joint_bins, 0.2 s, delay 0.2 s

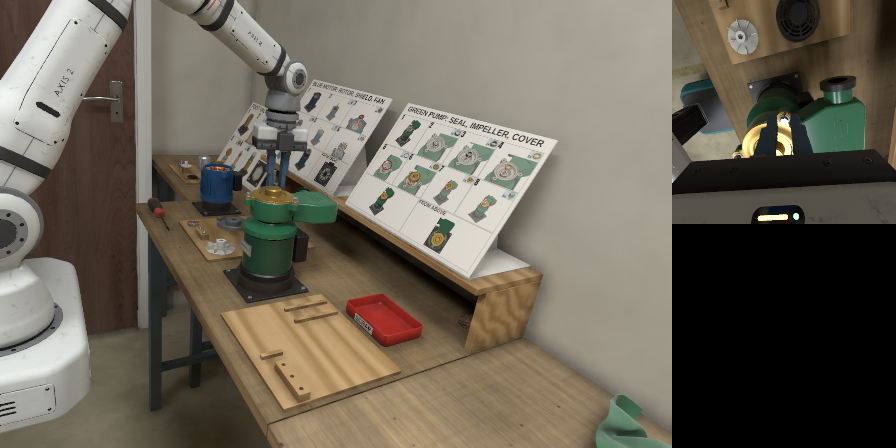R joints -21 25 93 0 62 118, 569 195 1007, -1 -1 -100, 99 -12 0, 16. Torso joints 455. Camera 137 -709 1292, 52 78 -35, 85 -51 14

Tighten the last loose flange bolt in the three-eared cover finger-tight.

127 128 128 127 128 43 37 128
